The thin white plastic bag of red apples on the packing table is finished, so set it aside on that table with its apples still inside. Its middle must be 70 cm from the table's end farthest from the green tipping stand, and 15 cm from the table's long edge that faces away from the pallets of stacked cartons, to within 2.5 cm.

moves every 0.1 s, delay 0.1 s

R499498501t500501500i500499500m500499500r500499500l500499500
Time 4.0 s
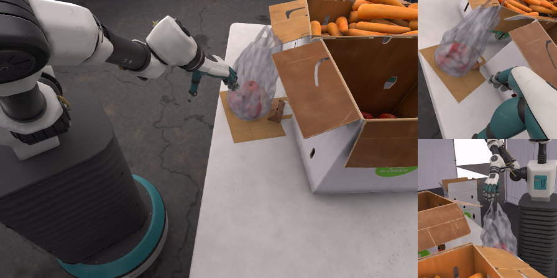C552 R502626390500600500584500554096t515488623i521606624m504606625r487607622l472604602e443538316

R502498504502497501500t500504501i500498501r500496500l500497501
R506498509505493503500t500518504i500490503m500493501l500498501
R511499512509489504500t500502501i500498501m500497500
R514499514512487503500
R516498514513488500500t500493498
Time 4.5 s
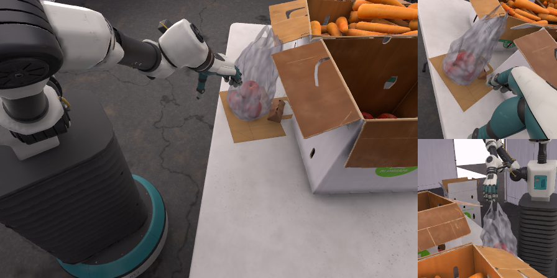C552 R507626395494599512576497565092t515494625i521601626m504602625r487603622l472602603e449541315

R517496513514489498500l500499501
R516497509514489497500
R516500506515489495500l501500500
R514504504515490494500l500501500
R513508504514491494500e522542475
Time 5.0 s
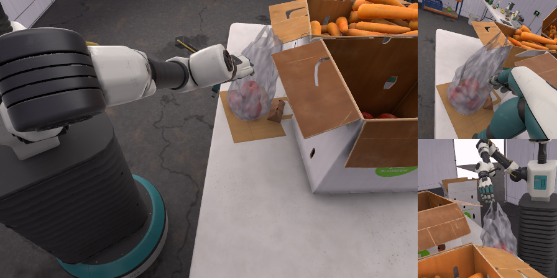C552 R516627401495593536560474575095t515492624i521602625m504602625r487603622l472602604e459555306

R511508503514491493500e519541479
R509508502514491493500e515536484
R507507498515493491500
R505509493515495490500
R501508490513497489500
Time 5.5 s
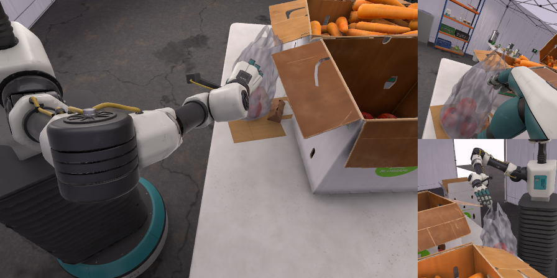C552 R522631400502581559543446572095t515492624i521602625m504603625r487603622l472602603e466574296

R498506488510499489500
R496504491508502489500
R496503494506503490500e487569478
R499502498503504491500
R501503502502505492500
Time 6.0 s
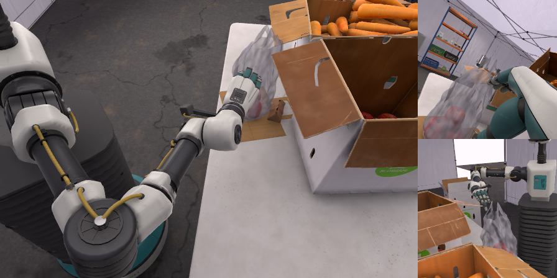C552 R522634396516571569533430564095t515492624i521602625m504602625r487603622l472602603e462603283

R500502508501503492500
R498501514501502492500
R498499518499501491500
R500498521498501490500
R503495524496501488500
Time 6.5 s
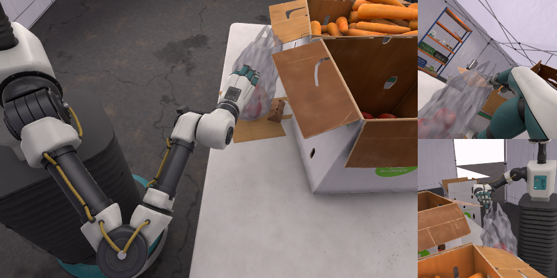C552 R523635403532566568523425562095t515492624i521602625m504603625r487603622l472602603e458652297

R505493525493501487500
R505489526491501485500
R504487526490500485500
R503485526489499485500
R501483526488499486500
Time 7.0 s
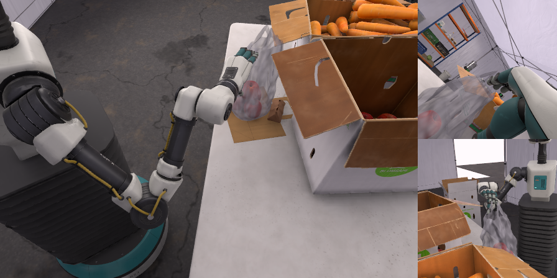C552 R527630416550565557504433574095t515492624i521602625m504603625r487603622l472602603e462671334

R500482524488499487500
R500481522487499487500
R500480520487499487500
R500478521487498487500
R499477522486498488500
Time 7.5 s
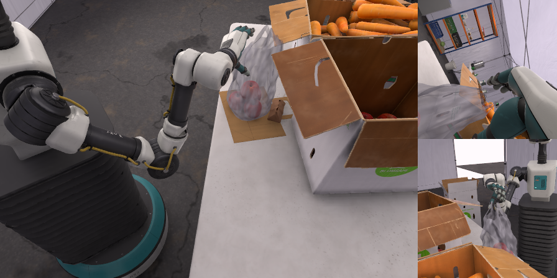C552 R529620427564563543488453587095t515492624i521602625m504603625r487603622l472602603e465667369

R498476523486498488500
R497476521486498489500
R497477517485498489500
R496476516485498489500
R496476517486498489500
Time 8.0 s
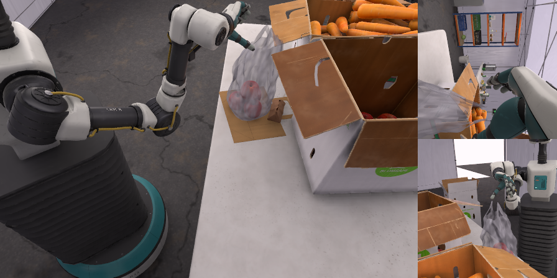C552 R528609437575559530477481595095t515492624i521602625m504603625r487603622l472602603e463651395

R495477516487499490500
R494480513489499492500
R495486507492499495500
hold
R499498500500500499500
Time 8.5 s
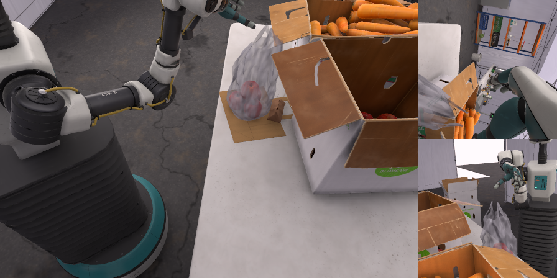C552 R527601442582554522474501596095t515492624i521602625m504603625r487603622l472602603e460640406

hold
Rt500501501i500501500m500499500r500499500l500502499
R505504503498500503500t500505501i500497500m500495500r500495500l500499501
R516514505496500507500i500497500
R527523507494500510500t500504500
